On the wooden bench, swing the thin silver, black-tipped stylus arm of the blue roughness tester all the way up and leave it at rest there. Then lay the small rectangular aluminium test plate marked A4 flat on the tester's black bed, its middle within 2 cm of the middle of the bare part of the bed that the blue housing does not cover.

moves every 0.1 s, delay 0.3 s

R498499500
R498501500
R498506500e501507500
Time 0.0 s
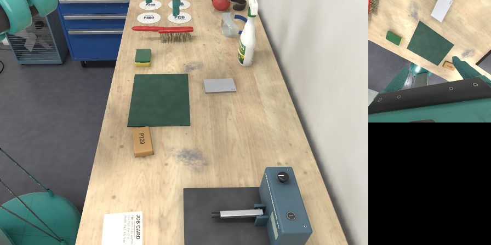C545 R485613483500600500573500431110e450555441

R498512500e501514500
R498518500e501520500
R499523500e501525500
R499528500e501528500
R498528500e500527500
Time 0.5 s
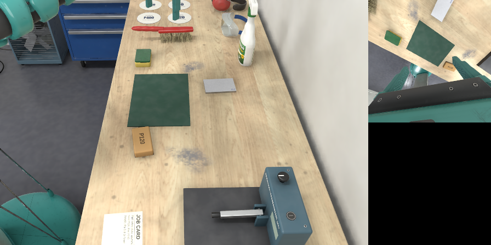C545 R485619483500600500573500431110e450561441

R498525499e500524499
R498523499e501523500
R498522500e501524500
R498521501e501523501
R498521500e501523500
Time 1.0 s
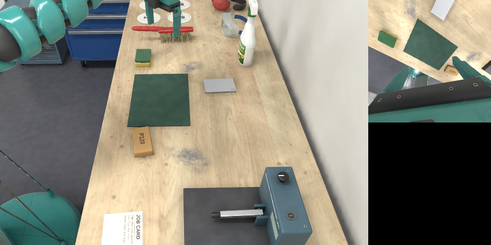C545 R485632483500600500573500431110e450572441

R498521500e501523500
R498518500e500519499
R498514500e501517500
R498510499e502514501
hold
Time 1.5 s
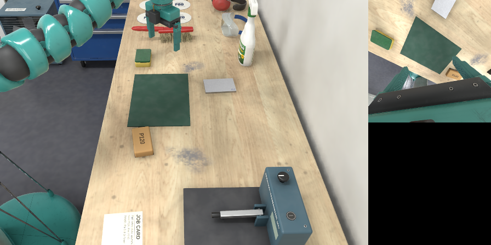C545 R485644483500600500573500431110e450585441

Re501501500
R499499500
hold
hold
R506502492500502499497
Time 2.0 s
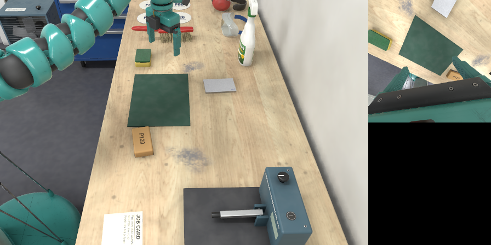C545 R485648483500600500573500431110e450590441

R515505482501504497492e506510487
R524508471502505496500
R529510465502507496486
R530510460502508496500
R529510458502508495494
R528510456502508494500
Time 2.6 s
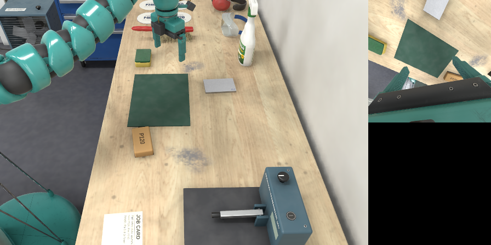C545 R491650476503600501569499428110e452593436

R526511455502508494494
R524511454502508495500
R522510452502508495495
R519509451502508495500
R517509450502508494494
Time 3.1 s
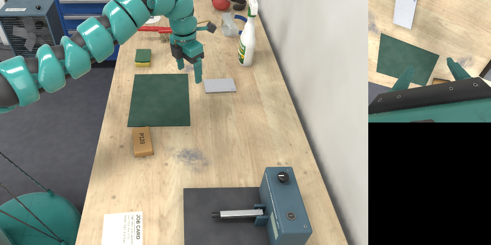C545 R508656453512599504557496418084e455598419

R515509450502508494500
R513509449502508495494
R511509449502508495500
R508508449502508495494
R505508449502507495500
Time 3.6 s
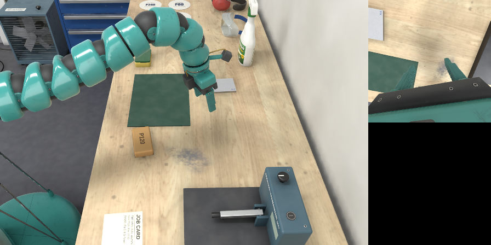C545 R519662427521598505544495410073e455603401

R504507449502507494494
R502508448502508494500e493551487
R500510443503510494494e492548488
R497512437503511494500e494544488
R493513439502510495494e497540493
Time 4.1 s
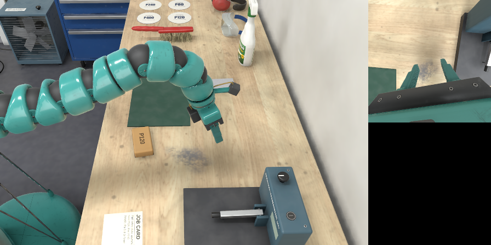C545 R524667400530595505532495405055e451612385

R491512446501508496500e501535496
R489513449501508496495e498530491
R488515452501508496500
R487515457501507496500
R489512466501506496500
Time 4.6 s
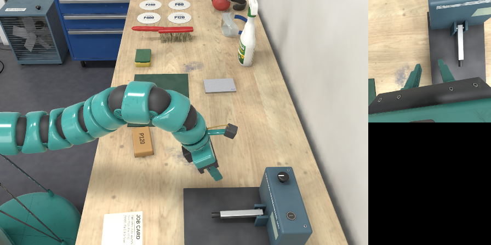C545 R523672371540591505515498401043e448633381

R492508477501504497500
R495504488500502499500
R497501496499501500503
hold
R499499501500500500500
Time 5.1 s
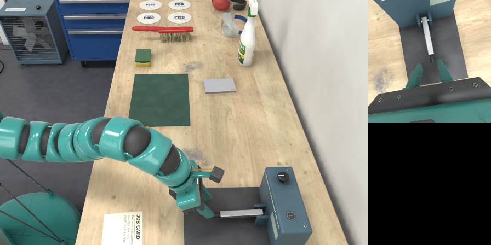C545 R518679350547588502504501400038e444644374

hold
R499499500500500500495
hold
hold
hold
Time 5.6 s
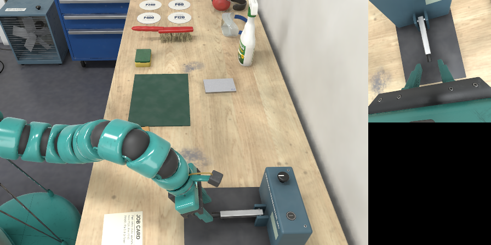C545 R518679349547588501503500400041e444644373

hold
hold
R498499500
R497498501
hold
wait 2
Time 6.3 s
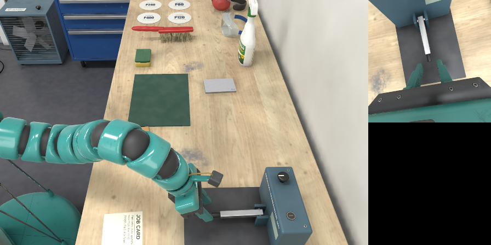C545 R518679349547588501503500400036e444644373

R504507500500500500496
R508515501500500500492
R509518501
R508515501
R504508500
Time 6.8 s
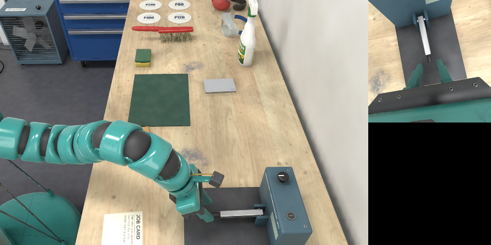C545 R519681349547588501503500400036e444645373

hold
hold
R498499501500500500485
hold
R499498501
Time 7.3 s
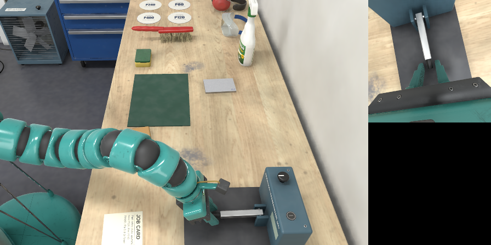C545 R522687349547588501503500400028e444647371

R499493501500500499500
R499486501
R501479501500500499500e500485493
R503473501500500498500
R505470501
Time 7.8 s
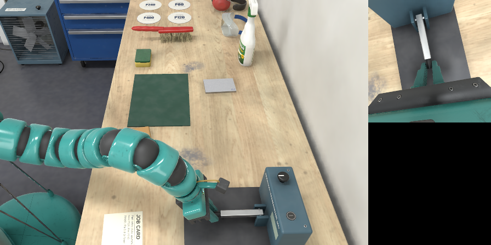C545 R522685349547588501503500400014e444647372

R509471501500500498500
R513472502
R515472502500500498500
R517475501500500497500
R519477501
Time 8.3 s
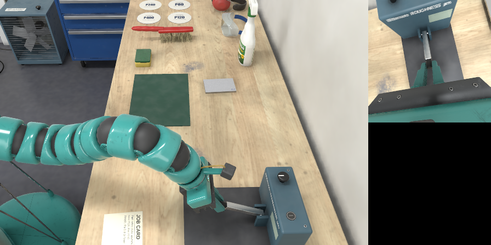C545 R526672349549587501503500400014e446638368

R519480502501500498500
R519482502
R515487502500500498500
R510491501
R505494501
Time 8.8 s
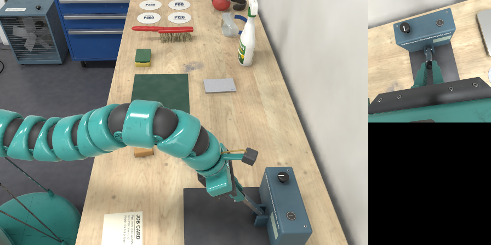C545 R536661349551586501503500400014e451624361

R500496501501500499520
hold
R499498501
hold
hold
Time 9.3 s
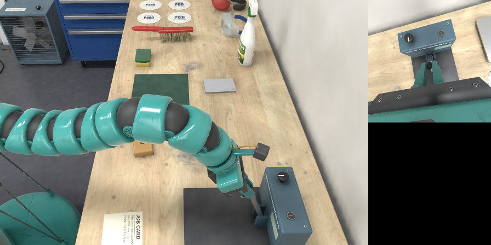C545 R541658349553585502502500400014e454617360

hold
R498500500
hold
hold
hold
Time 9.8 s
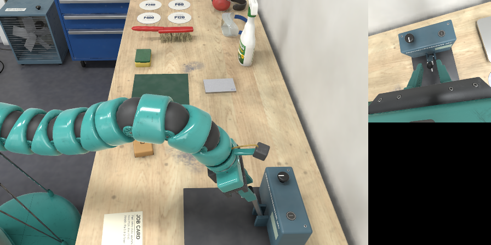C545 R541658350553585502503500400034e454617360

R488496501499499500514e493503499
R477493504499499500530
R474493516500500499500
R477498532501500499534
R487503544
R496507550500499500522e504519551
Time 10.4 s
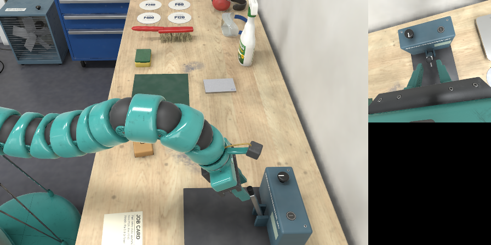C545 R536657350553585501503499400034e450620361

R500508552500499499500e506519554
R500509553500499499505e507518554
R499507552e504515553
R499507553499500499504e501510551
R500508553e500510548
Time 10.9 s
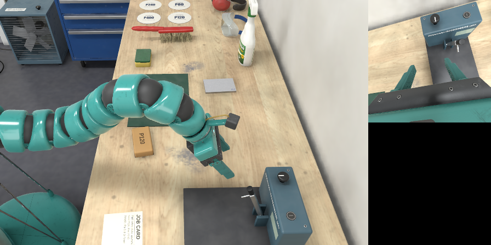C545 R530659372555584503504501400073e449632386

R499507552499499499505e500511545
R499507551
R499507552500500499505
R499508553500500499500
R499508553500499499504e496510536
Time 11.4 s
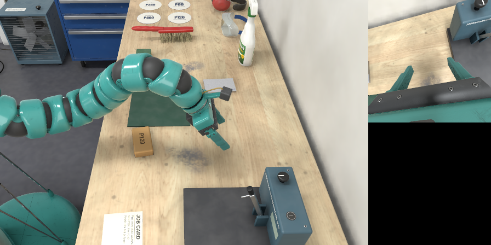C545 R530663400556583503505500400087e449638413

R499507553500499498500e495510535
R499507552500500498505
R499507552500499498500
R499507552500499499504
R499508552500500499500
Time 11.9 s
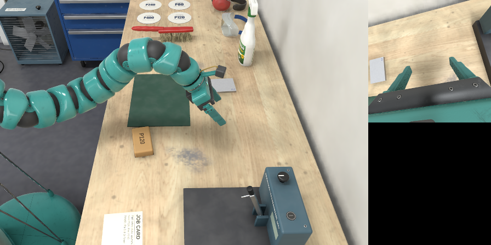C545 R530668429558582503506500400096e446643434

R499508552500500498500
R498510552500499498500
R498512551501499498503
R499514550
R499516550501499499500
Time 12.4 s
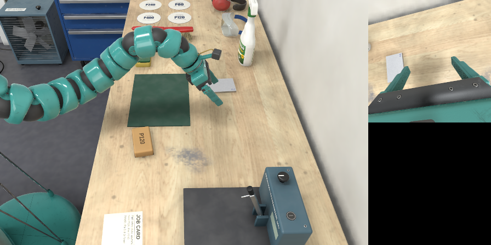C545 R530673457559581503506499400105e442645450

R498517546
R499516544501499498500
R499513535
R498510524
R498504513
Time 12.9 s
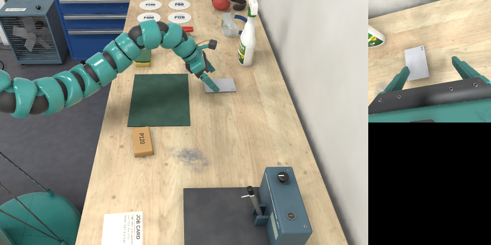C545 R530683487561579504507500400108e443646462

hold
hold
hold
R504505500
R510512501
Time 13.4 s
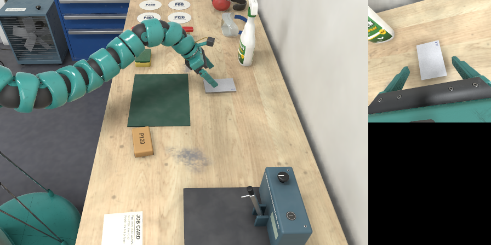C545 R530687496561579505508500400108e443646464

R513518500
R512521502
R510518501e516495495
R506512500
R501506499
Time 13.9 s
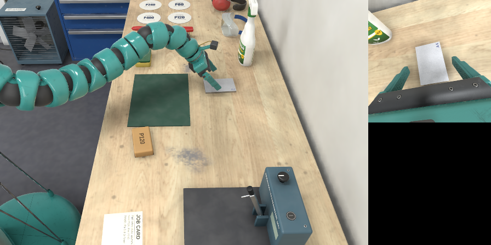C545 R534692496561579505508500400108e448646463

hold
R499499501500500500460
R499499500500500500460
R499498500500500500460
hold
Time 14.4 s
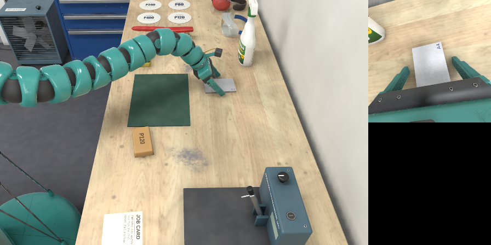C545 R538698496561579505508500400108e452645462

hold
R498499500500500499460
R498499500500500499490
R498499500500500500490
R498498500500500500490
